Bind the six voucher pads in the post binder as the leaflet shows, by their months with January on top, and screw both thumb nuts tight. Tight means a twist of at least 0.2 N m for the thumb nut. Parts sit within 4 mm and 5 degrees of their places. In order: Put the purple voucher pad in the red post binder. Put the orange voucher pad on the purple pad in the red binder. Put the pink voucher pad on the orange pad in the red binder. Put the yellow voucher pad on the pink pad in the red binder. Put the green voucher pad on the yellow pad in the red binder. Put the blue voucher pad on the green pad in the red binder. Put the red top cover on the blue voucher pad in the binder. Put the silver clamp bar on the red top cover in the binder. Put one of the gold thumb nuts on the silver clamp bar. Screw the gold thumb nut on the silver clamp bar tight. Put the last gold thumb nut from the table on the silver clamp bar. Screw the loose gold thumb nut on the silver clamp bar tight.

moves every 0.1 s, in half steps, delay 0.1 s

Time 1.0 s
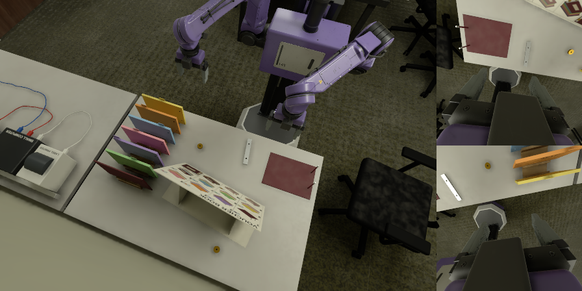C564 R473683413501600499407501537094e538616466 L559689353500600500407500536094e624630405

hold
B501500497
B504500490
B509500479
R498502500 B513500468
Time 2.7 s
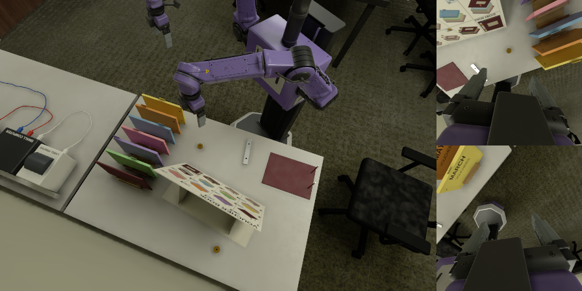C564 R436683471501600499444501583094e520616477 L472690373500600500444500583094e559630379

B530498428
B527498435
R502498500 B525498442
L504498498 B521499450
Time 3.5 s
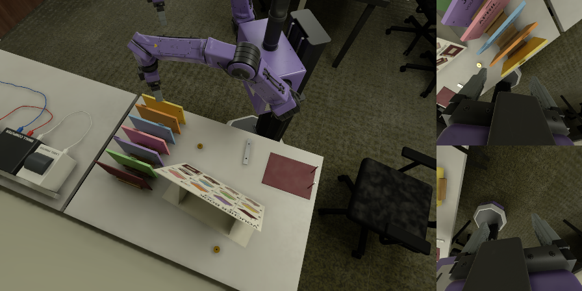C564 R432683506500600499472501596094e513616487 L436690402500600500472501596094e518630381

L502498496 B501499501
B501499511
B503499521
R498500496 L500502496 B504499531
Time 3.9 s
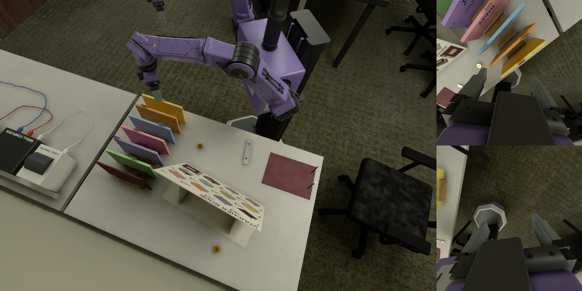C564 R431682505500600499471501596094e512616487 L436689400500600499471500596094e517630381

B504500541
B505500550
B507500557
R500498498 B508500564
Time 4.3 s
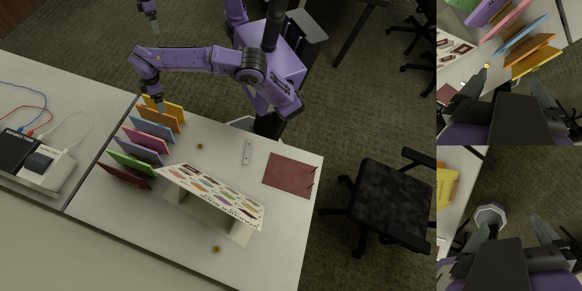C564 R423683487500600499460501592094e506616480 L441689385500600500460500591094e523630376

R498500498 L500500498 B508500571
B509500577
B510500581
R502498498 B510500585
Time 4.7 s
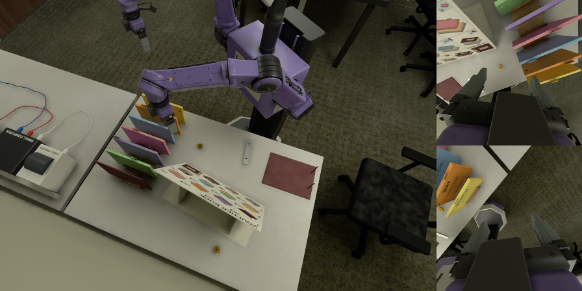C564 R414683457501600499443501582094e498616468 L452689360500600500442500582094e534629368

R500500498 L500500498 B510500588
B511500589
B511500590
B511500590
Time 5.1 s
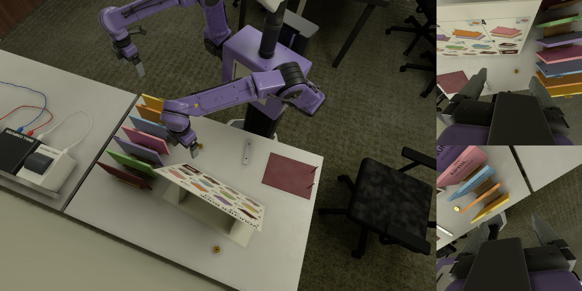C564 R411683419501600499425501566094e490616450 L472689334500600500424500565094e549629362

B510500588
B510500584
B510500580
B509500574
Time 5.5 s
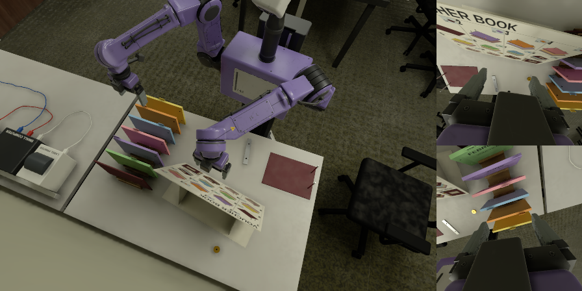C564 R418683382501600499411501546094e487616431 L497690314500600500411500546094e566629359

B508500569
B508500561
B507500553
R500500502 B506500544
